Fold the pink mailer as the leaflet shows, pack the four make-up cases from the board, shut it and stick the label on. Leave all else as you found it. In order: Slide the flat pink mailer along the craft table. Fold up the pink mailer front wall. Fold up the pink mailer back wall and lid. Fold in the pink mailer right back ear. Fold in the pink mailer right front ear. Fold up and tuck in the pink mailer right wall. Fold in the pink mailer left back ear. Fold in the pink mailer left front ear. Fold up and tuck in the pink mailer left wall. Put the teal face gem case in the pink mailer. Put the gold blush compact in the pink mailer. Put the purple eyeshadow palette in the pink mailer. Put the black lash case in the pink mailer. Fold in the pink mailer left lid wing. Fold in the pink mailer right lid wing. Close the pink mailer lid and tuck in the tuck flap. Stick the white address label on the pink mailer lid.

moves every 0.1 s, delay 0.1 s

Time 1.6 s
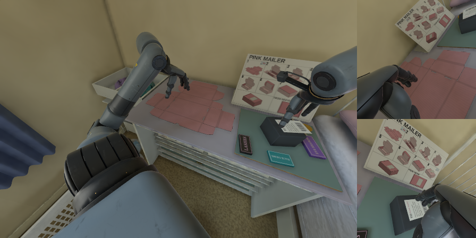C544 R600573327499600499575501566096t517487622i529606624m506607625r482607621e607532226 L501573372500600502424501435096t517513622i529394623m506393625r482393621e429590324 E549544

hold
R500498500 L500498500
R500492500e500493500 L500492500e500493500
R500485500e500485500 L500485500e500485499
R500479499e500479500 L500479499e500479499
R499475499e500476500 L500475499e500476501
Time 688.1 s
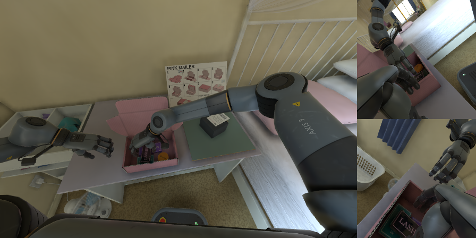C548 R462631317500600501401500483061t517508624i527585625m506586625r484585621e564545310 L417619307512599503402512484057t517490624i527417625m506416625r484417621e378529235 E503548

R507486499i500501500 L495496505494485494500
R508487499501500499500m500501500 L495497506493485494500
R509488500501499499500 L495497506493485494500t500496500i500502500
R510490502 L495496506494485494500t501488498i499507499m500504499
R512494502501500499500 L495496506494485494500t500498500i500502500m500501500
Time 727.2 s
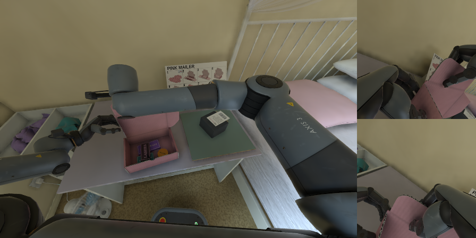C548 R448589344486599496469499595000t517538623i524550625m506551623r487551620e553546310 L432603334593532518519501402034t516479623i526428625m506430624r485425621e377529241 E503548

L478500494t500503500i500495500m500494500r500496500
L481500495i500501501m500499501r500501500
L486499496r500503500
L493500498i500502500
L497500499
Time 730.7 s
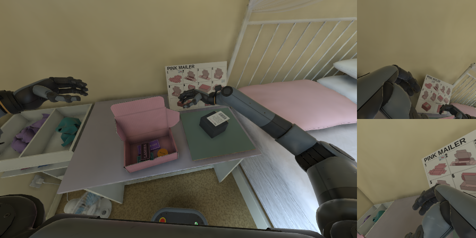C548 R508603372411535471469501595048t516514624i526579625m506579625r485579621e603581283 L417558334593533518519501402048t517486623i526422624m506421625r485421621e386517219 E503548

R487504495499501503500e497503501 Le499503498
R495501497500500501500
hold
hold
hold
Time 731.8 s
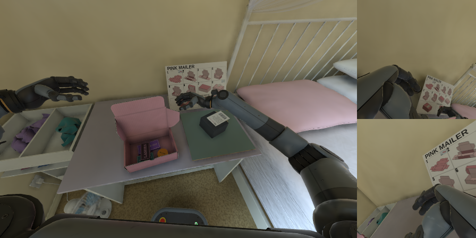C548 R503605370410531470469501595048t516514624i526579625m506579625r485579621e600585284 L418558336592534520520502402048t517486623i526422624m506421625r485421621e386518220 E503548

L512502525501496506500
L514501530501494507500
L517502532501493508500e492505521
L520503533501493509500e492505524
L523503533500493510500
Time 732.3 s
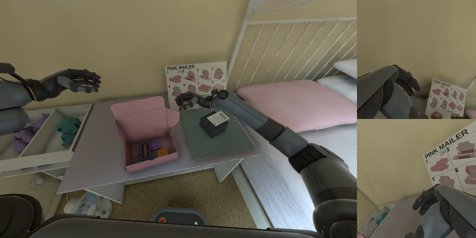C548 R503605370410531471469501595048t516514624i526579625m506579625r485579621e600585284 L424559350586543528528507404047t517485623i526422624m506421625r485421621e382521229 E503548

L525502531499493511500
L528502528497493512500
L531503524496493513500
L533503518495494514500
L533502512494496514500
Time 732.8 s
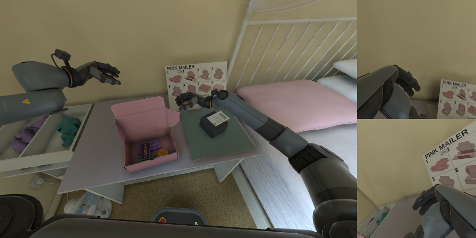C548 R503605370410531471469501595048t516514624i526579625m506579625r485579621e600585283 L438562366571561535537510408047t517485623i526422624m506421625r485421621e378525245 E503548

L533504505492497514500
L533503499492498515500
L532503493491499516500
L529502488491500516500e507509533
L526501484491501516500e508510531
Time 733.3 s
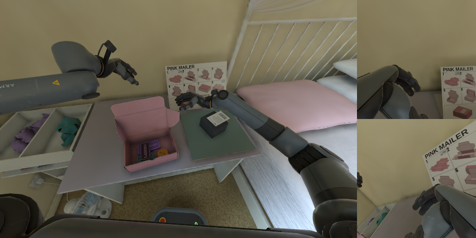C548 R503605370410531470469501595048t516514624i526579625m506579625r485579621e600585283 L455565368550582528539507408047t517485623i526422624m506421625r485421621e380530264 E503548

L521501481491502515500e509508528
L518499479491503514500e510507525
L515498479491503513500e510506523
L512497480493504512500e510505520
L509497483494504511500e509504517
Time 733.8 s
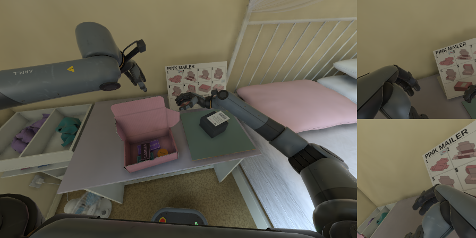C548 R503605370410531470469501595048t516514624i526579625m506579625r485579621e600585284 L466565357527596512534502406047t517485623i526422624m506421625r485421621e385534278 E503548

L506498485495503509500e508503513
L504498488496502506500e506503510
L503497492497501504500
hold
hold
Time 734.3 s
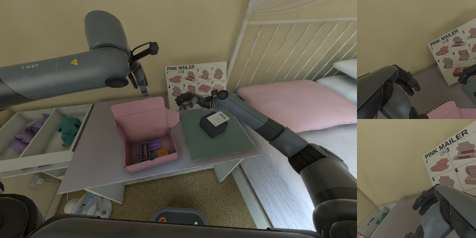C548 R503605370410531470469501595048t516514624i526579625m506579625r485579621e600585283 L469565350513599503530499404047t517485623i526422624m506421625r485421621e388537284 E503548

hold
R498499497 L502511499501501501500
R496499494501500500500 L505522497
R495500493 L506528496501500502500
R495499494501500501500 L505527497501500502500
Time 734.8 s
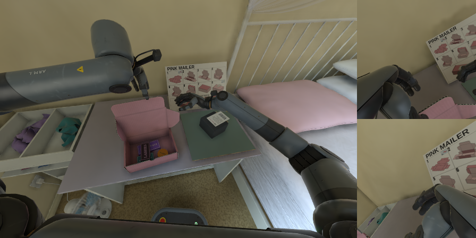C548 R503605369410531471469500595048t516514624i526579625m506579625r485579621e600585283 L470569349512599503529500404047t517485623i526422624m506421625r485421621e388538285 E503548

R495499494501500501500 L504527499
R495499494 L503527500500500501500
R494500494 L503527500
R494500495 L503525500500500501500
R497500497 L501516500
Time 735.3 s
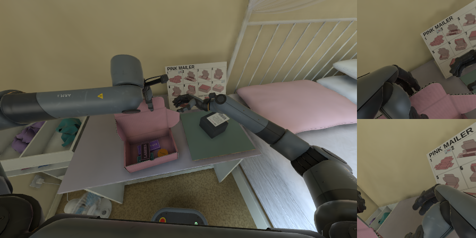C548 R500605366409531471469499595048t516514624i526579625m506579625r485579621e601585282 L472584349509600504529501404047t517485623i526422624m506421625r485421621e389545287 E503548

hold
hold
hold
L500500500t500495500i500504500m500505500r500505500
hold
Li500505500m500505500r500505500
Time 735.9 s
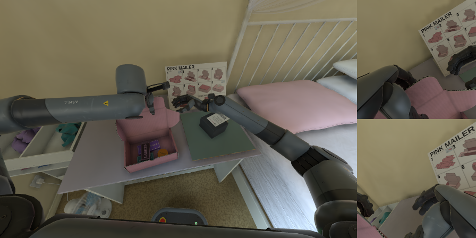C548 R499605365409530471469499595048t516514624i526579625m506579625r485579621e601585282 L472588349508600504529502404046t517485623i526423624m506422625r485422621e389547288 E503548

Lt500496500i500504500m500505500r500505500
Li500504500m500505500r500505500
Lt500497500i500504500m500505500r500504500
Lt500497500i500504500m500505500r500504500
Lt500497500i500504500m500505500r500504500
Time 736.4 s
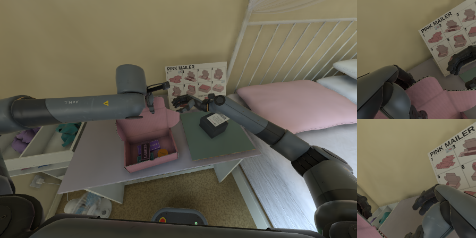C548 R499605365409530471469499595048t516514624i526579625m506579625r485579621e601585282 L472588349508600504529501404032t517478623i526430624m506431625r485431621e389547288 E503548

Lt500497500i500504500m500505500r500504500
Lt500496500i500504500m500505500r500504500
Li500504500m500505500r500504500
Lt500496500i500504500m500505500r500504500
Lt500496500i500504500m500506500r500505500
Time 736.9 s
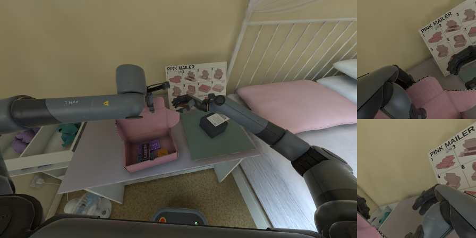C548 R499605365409530471469499595048t516514624i526579625m506579625r485579621e601585282 L472588349508600504529501404020t517474623i525436624m506439625r486437621e389547288 E503548

Lt500496500i500504500m500506500r500505500
Lt500496500i500504500m500506499r500505500
Lt500496500i500505500m500505499r500505500
Lt500496500i500505500m500503500r500505500
Lt500496500i500505500r500504500
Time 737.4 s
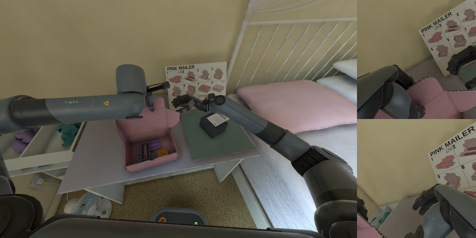C548 R499605365409530471469499595048t516514624i526579625m506579625r485579621e601585282 L472588349508600504529501404007t517468623i524442625m506447624r487444621e389547288 E503548

Lt500496500i500505500
Lt501493498i500503499m500502499r500505500
Lt502480492i499510495m500507496
Lt504467484i499516491m500511494r500506497
Lt505466481i499517490m500512493r501508496
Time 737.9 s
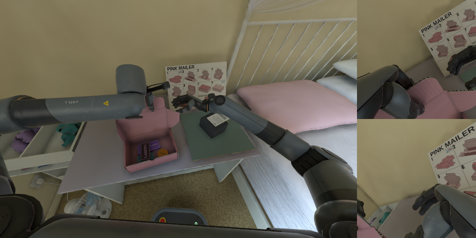C548 R499605365409530471469499595048t516514624i526579625m506579625r485579621e601585282 L472588349508600504529501404000t517464623i524449624m506449625r487449622e389547288 E503548

Lt506465482i499518491m500513493
Lr500506497
hold
Lt505466482
hold
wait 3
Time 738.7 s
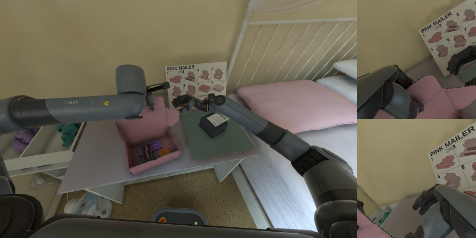C548 R499605365409530471469499595048t516514624i526579625m506579625r485579621e601585282 L472588349508600504529502404000t517462623i524449624m506450624r487451620e389547288 E503548

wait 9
R500500497
R500500494501501500500
R501500490
R502500487500500500500
R501500485
R499500486
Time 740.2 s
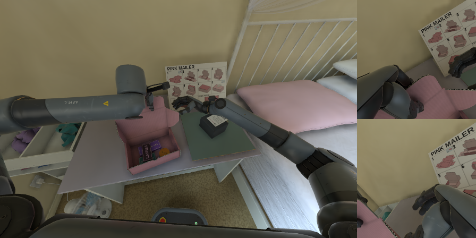C548 R499605361409531472470498595047t517515624i526579625m506579625r485579621e604585279 L472588349508600504529502404000t517462623i524449624m506450624r487451620e389547288 E503548

R496500486
R495500487
R495500488
R495500489
R493500490t500497500
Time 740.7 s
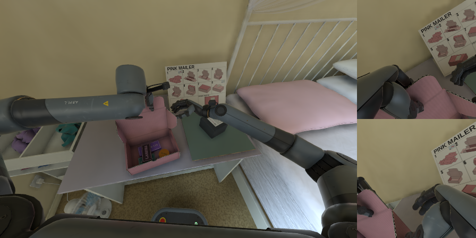C548 R498605355409531472470498595045t517517624i526579625m506579625r485579621e607583277 L472588349508600504528501404000t517462623i524449624m506450624r487450621e389547288 E503548

R492500492e503494503
R492500494t501496500e502493504 Le501498500
R493499495
R494499496t500496500
R494500497
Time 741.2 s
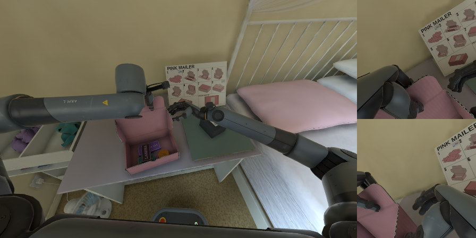C548 R494605351409531472470499595046t517516623i526579625m506579625r485579621e609580278 L472587349508600504528501404000t516462623i524449624m506449624r487450621e389546288 E503548

hold
hold
Rt501498500
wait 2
R496500498t500500501i500499500m500499500r500496500
R492500496t500505500i500497500
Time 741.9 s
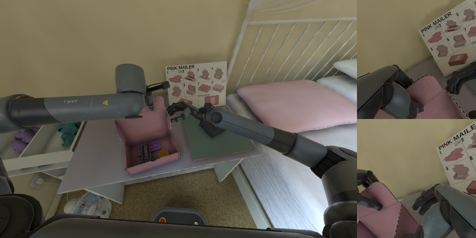C548 R493605350409531472470499595048t517514623i526579625m506579625r485579621e608579278 L472587349508600504528501404000t516462623i524449624m506449624r487450621e389546288 E503548

R490500495t500511499i500495499m500497499
R489500496t501517497i499491499m500495499
R488500497t501516497i499492499m500494499
R488500497t501512498i499492499m500495500r501494500
R492500498t501505500m500496500r501493500
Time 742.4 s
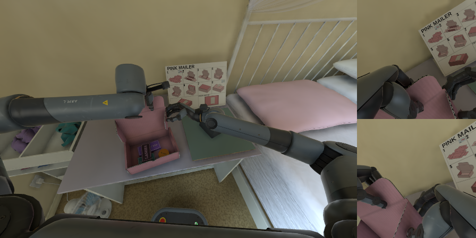C548 R488605348409531472470499595030t517527622i526573624m506574624r485575621e607577281 L472587349508600504528502404000t516462623i524449624m506449624r487450621e389546288 E503548

Rt501500501i500496500r501493500
R499500499t500498501r500499500
Rr500499500
Rt500498500m500498500 Lt507466482i499517491m500513492r500507497
Rt500499500
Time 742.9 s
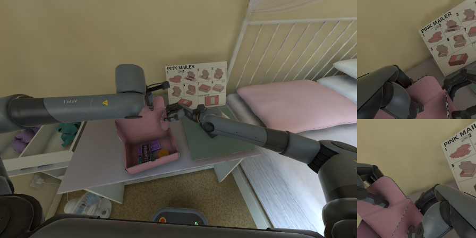C548 R486605348409531472470499595025t517529622i526570624m506570624r485570621e606577282 L472587349508600504528501404000t516462623i524449624m506449624r487450621e389546288 E503548

R496500499t501505499i500496500m500498500
R492500499t501511498i499493499m500497500r500499499
R490500500t501511498r500497499
R490500501t501510497i499492498m500495499
R490500501t501508498i499492498m500495499
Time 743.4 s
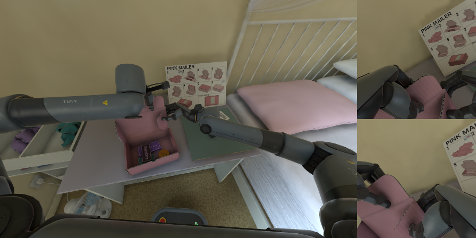C548 R483605348409531472470499595015t517535621i525566624m506567624r486567621e604580282 L472587349508600504528501404000t517462623i524449624m506450624r487451621e389546288 E503548

R491499501
R494499501m500497499r500499500
Ri500496500m500498500
Rt501500500i500498500
Rt500497502i500499501m500500501
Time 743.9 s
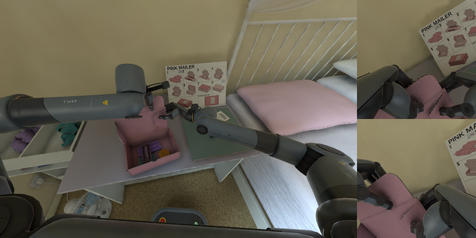C548 R480605349409531472470499595005t517540620i525561623m506562623r486566620e602583283 L472587349508600504529501404000t517462623i524449624m506450624r487451621e389546288 E503548

Rt500496502i500500501
Rt500496502
Rm500499500r500501500
Rt500498501
hold
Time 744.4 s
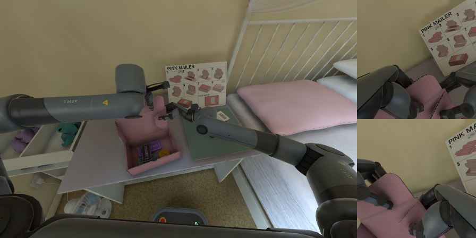C548 R480604349409531472470499595011t517534623i525562625m506562624r486566620e602583283 L472587349508600504529502404000t517462623i524449624m506450624r487451621e389546288 E503548

Rt500499500i500501500
Rt500499500m500500501r500501500
hold
Ri500499500
hold
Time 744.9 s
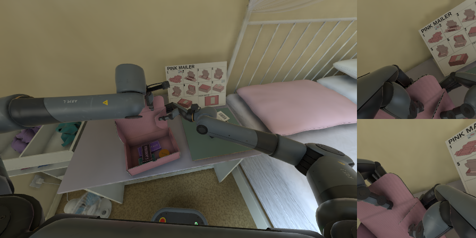C548 R480604349409531472470499595014t516532623i525563625m506562625r486567620e602583283 L472587349508600504529502404000t517462623i524449624m506450624r487451621e389546288 E503548

R501501499499500501500t501498500i500501500m500501500r500502501
R502501498497500503500t500488501i501511501m500511501r499510501e502497500
R504502495496500504500t500476501i502523501m500523501r499515502e504499497
R508502491t500472500i503527500m500526500r498519500e507503491
R511503489t501477499m500520499r499515500e510502489
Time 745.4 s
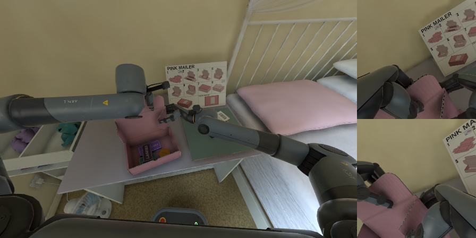C548 R481605347408526470470501595048t516515624i526579626m506579626r485579622e603582282 L472587349508600504528501404000t517462623i524449624m506450624r487451621e389546288 E503548

R512503491t501485498r499511499e510497491
R513503495t500496499m500504499e509493494
R512503499t500501500
R510503501i500501500
R506501501e503497499
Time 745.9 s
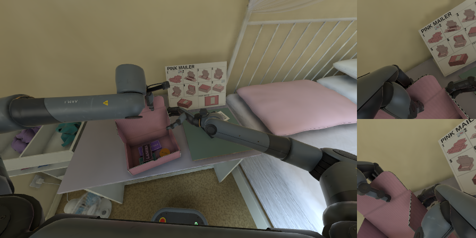C548 R488607344408526471470501595078t517499623i528593625m506594625r483593621e608581278 L472588349508600504529502404000t517462623i524449624m506450624r487451620e389546288 E503548

Re501497501
Rt500501500
R500500500
hold
hold
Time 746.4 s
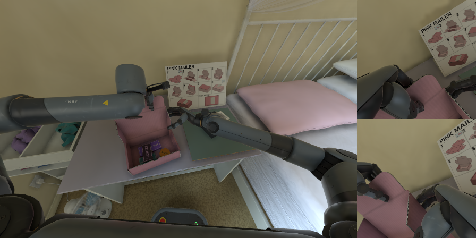C548 R489607344408526470470501595077t517500623i528593625m506594625r483593621e608581278 L472588349508600504529502404000t517462623i524449624m506450624r487451620e389546288 E503548

R506501505500496500500 Li499516492m500513492r500507496
R512500511501493500500
R515499513501494501500
R514500513
R508500508
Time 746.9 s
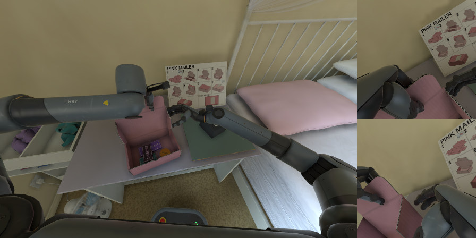C548 R494607348410525464463500593077t517500623i528593625m506594625r483593621e606587276 L472588349508600504529502404000t517462623i524449624m506450624r487452620e389546288 E503548

hold
hold
hold
R499500503t500507500i500496500m500495500r500495500
R498500505t500512500i499490500m500489500r501490500
R496500504t500513500i499489500m500488500r501489500 Lr500505497
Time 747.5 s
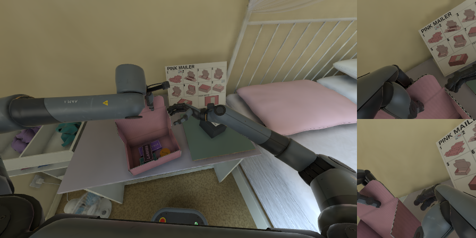C548 R494607351410526464463500593071t517504623i528591625m506591625r484591621e605588276 L472588349508600504529502404000t517462623i524449624m506450624r487452620e389546288 E503548

R495500501t500511500i499490500m500488500r501489500
R493500498t500503500i500495500m500495500r500495500
R490500495t500502500i500495500m500495500r500495500
R488500495t500503500i500496500
R487499496t500502500i500498500m500498500
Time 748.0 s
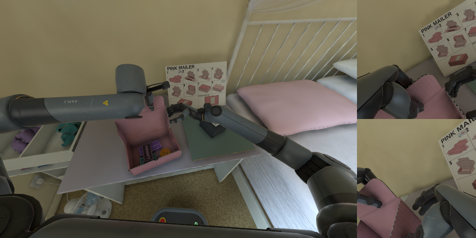C548 R491607350410526464463500593046t517515623i526578625m506577625r485578621e603588278 L472588349508600504529502404000t517462623i524448624m506450624r487452620e389546288 E503548

R487499496t500509499i500495499m500497499
R488500496t501515498i499491499m500495499
R493500497t500500501i500500499m500501500e499495505
Rt500495501i500503501m500502501
Rt500492501i500504501
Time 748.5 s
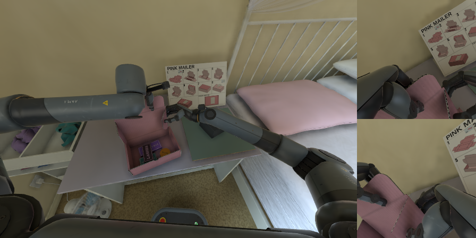C548 R485607349410526464463500593035t517522623i526573624m506574624r485577621e602586280 L472588349508600504529502404000t517462623i524448624m506450624r487452620e389546288 E503548

Rt500494500i500502500m500501500
hold
hold
Rt500499500
R499500500t500503500i500498500m500497500r500497500
R495500499t500510500i499492500m500495500r501494500
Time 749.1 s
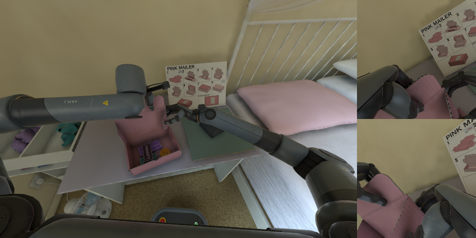C548 R485607349410526464463500593045t517515624i526576624m506576625r485577621e602586281 L472588349508600504529502404000t517462623i524448624m506450624r487452620e389546288 E503548

R492500498t500512500i499491500m500495500
R490500500t500499500i500496500m500495500r501494500
R490500501t500496500i500501500m500495500r500499500
R491500501t501504499i500498500m500500499r500498499
R493500501t501511498i500496499m500501499r500498499
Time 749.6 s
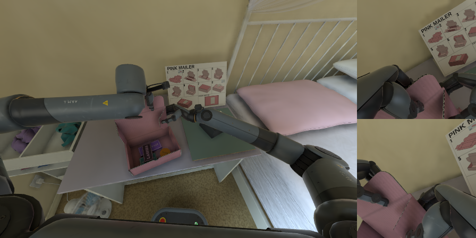C548 R482607349410526464463500593034t516519624i526570625m506569625r485569621e600585283 L472588349508600504529502404000t517462623i524448624m506450624r487452620e389546288 E503548

R495500500m500501500r500499500
hold
Lt505467482i499517491r500504498
R501499500m500499500r500499500
Rt501504500i500499500
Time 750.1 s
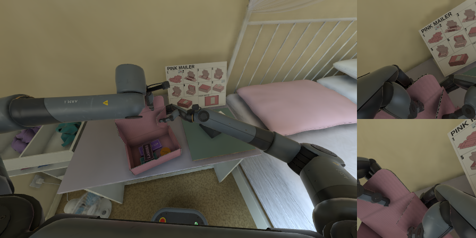C548 R479607349410526464463500593024t517527622i525566624m506569624r485569621e599585284 L472588349508600504529502404000t517462622i524448624m506450624r487452620e389546288 E503548

hold
R500500501m500499500r500499500
R500500502t500504499i500498500 L500500501
R500500504500501500500m500499500 L500500504
R499500506m500499500r500499500 L499500507500501500500
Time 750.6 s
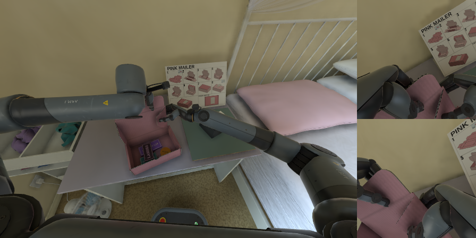C548 R479607349410526464463500593021t517528623i525565624m506568624r486567621e599585284 L472588349508600504529502404000t517462622i524448624m506450624r487452620e389546288 E503548

R499500509500501500500t501505499i500498500m500498500 L498499509500502500500
R498500512500502500500t501505499i500497500r500499500 L498499512
R498500515500502500500t501506499i500496499r500499500 L498499515500502500500
R499500516500502500500t501507499i500496499m500498500r500498500 L498499517500502500500
R499500516500503500500t500505499 L498499517500502500500
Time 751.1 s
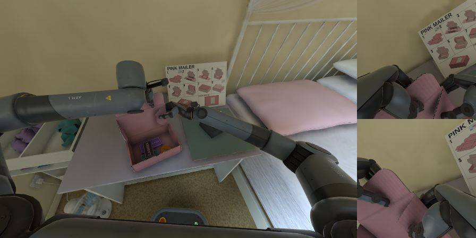C548 R479607355409526467465500594017t517531622i525563624m506566624r486566621e596586286 L471588355509600504526502403000t518462622i524447624m506450624r487452619e390547289 E503548

R498500516t500502500i500498500 L498499517500502500500
R498500516500502500500t500499500i500499500 L498499517500503500500
R498500514500502500500 L498499515t504467483i498519491m500514492r500502499
R498500512500502500500t499499500 L498499512501502500500
R499500509500502500500t499499500 L498500510
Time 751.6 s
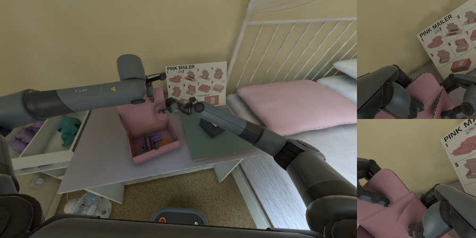C548 R478607363408525470469500595015t517532623i525563624m506564624r486564621e591587289 L470588364509600503522501402000t518462622i524447624m506450624r487453619e392548291 E503548

R499500507m500501500 L499500507500501500500
R499500504i500500501 L500500504
R500500503501501500500 L500500502
R500500501i500501500 L500500501
Rt500497501i500503500m500501501r500502500
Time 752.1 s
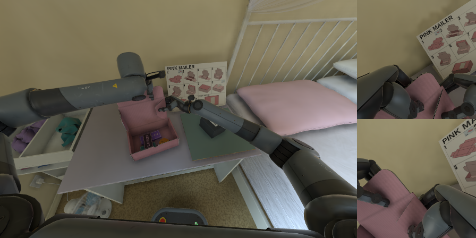C548 R477607367407525472471500596018t516530623i525563625m506565624r486564621e589587290 L470588367509600503520501402000t517462622i524448624m506450624r487453619e392548292 E503548

hold
Rt500497501i500503500m500501500r500502500
hold
Rt501499500
hold
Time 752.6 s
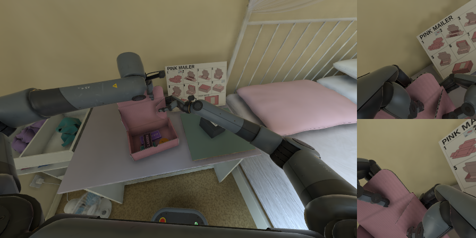C548 R477607367407526472471500596024t516526624i525566625m506566625r486566621e589587290 L470588367509600503520501402000t517462622i524448624m506450624r487453619e392548292 E503548

Rt501500500
hold
Rt500501500i500496500m500496500r500496500 Lt502477491i499512495m500509495r500501499
R499500502i500495500m500495500r500495500 Lt500494498i500503499m500502499r500501500
Rt500502500i500498500m500498500r500495500 Lt500501500i500499500m500499500r500499500
R499500502t500507499m500501500r500497500 Lt500501500i500499500m500499500r500499500
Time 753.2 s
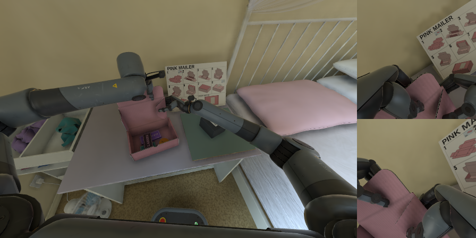C548 R477607367407526472471500596022t517525624i525564625m506563624r486564621e589587290 L470588367509600503520502402000t517463623i524447624m506450624r487452619e392548292 E503548

Rt501509498i500499499 Lt500501500i500498500m500498500r500498500
Rt501510498i500497499m500499499r500498500 Lt500502500i500498500m500498500r500497500
Rr500498500 L500498500500499500500t500507500i501493500m500490501r499492500
Rt501507499i500498500 L501491501499494501500t500512500i501485499m500484500r499487501
Rt501507499i500498500m500498500 L503484501498490502500t499516500i502483500m500486499r498483501
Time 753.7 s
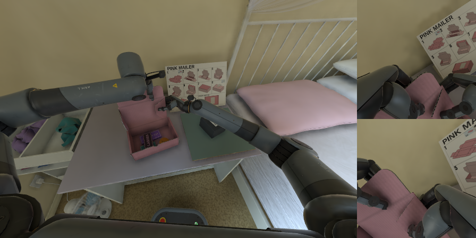C548 R477607368407526472471500596014t517532623i525561624m506563624r486561621e588587291 L470587367509600503521501402006t517467623i524443624m506445625r487448619e393548292 E503548

Rt501507498i500497499r500497499 L503481502498488502500t499516500i502484500m500485499r498481501
Rt500508498i500496499m500497500 L503479502498489502500t500509500m500488500r499487501
Rt500508498i500495499r500497499 L504473503r499490500
Rt500508498i500495499m500498500r500497499 L504469506
Rt501508498i500495499m500497500 L502471511500500500500
